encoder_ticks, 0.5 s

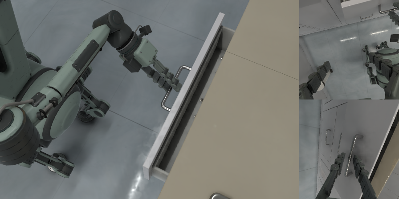R joints 103 -2 -103 94 -123 82 12, 594 148 712, 71 0 -71, 71 0 71, 28. L joints -13 121 27 99 121 -96 21, 459 406 864, 0 0 -100, 0 -100 0, 116. Torso joints 130. Camera 715 -214 1486, -18 35 -92, 90 44 -1
3219,2026,878,3119,647,2986,2182,28,1897,3421,2355,3171,3428,960,2289,116,130

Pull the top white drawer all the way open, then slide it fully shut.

3219,2025,878,3119,647,2986,2182,0,1897,3421,2355,3171,3428,960,2289,116,130
